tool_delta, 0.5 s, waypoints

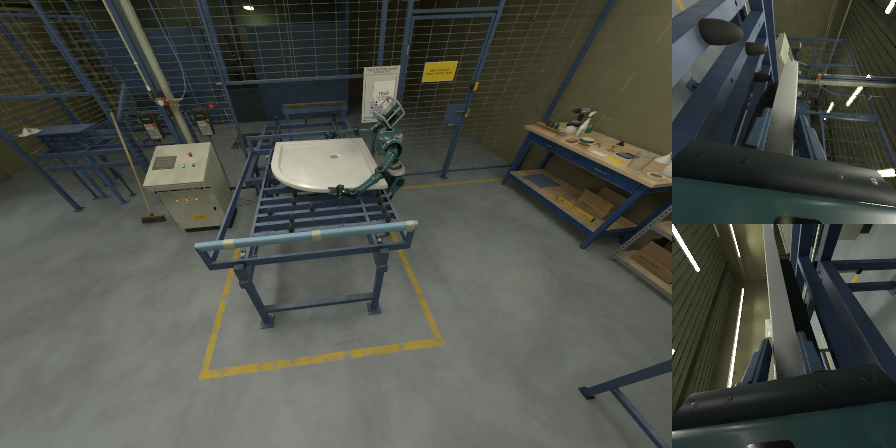R -203 1025 2579, -78 10 -61, -4 98 21, 36. L -80 1014 1525, -91 9 41, 0 -98 22, 35. Base. Camera 2012, -2 67 74, 100 3 0

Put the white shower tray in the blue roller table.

R504470495510502500464 L502526494490502499465 B500500500
